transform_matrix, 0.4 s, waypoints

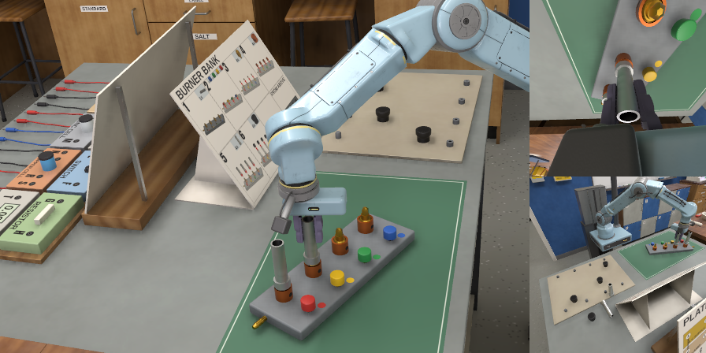R 582 341 109, 0 0 -100, -99 -16 0, 21. Base. Camera 261 1320 860, 31 -80 -52, -95 -30 -11
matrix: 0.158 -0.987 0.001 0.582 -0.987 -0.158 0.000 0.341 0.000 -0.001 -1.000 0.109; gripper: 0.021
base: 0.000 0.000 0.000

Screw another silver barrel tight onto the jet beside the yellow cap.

matrix: -0.155 -0.988 0.001 0.581 -0.988 0.155 0.000 0.338 0.000 -0.001 -1.000 0.109; gripper: 0.012
